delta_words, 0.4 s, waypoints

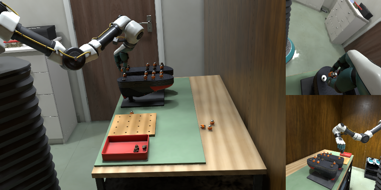R -143 432 1403, 0 100 0, -69 0 72, 6, tips 16 32 124, 16 61 125, 7 45 64, -10 43 57, -22 41 52. Base. Camera 1439, -3 38 92, 100 9 0

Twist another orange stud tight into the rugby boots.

R down 13 close 6t501506499i501494499m500500500r500500500l500500500 B500500500
